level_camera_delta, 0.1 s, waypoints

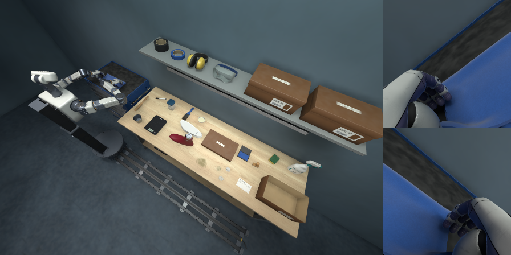R -852 1249 1306, 12 97 21, 48 -24 85, 44, tips 15 17 124, 21 76 125, 4 76 125, -13 77 121, -28 79 109. L -1100 1251 1436, 12 97 21, -47 24 -85, 44, tips 15 -17 124, 21 -76 125, 4 -76 125, -12 -77 122, -27 -79 109. Base. Camera 1342, 4 87 50, 100 -5 0

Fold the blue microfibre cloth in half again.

R509493475498500501501t499499500i500501499m500500500r500500500l500500500 L476493498499500500501t500500500i500499500m500501501r500500499l500500500 B500500500
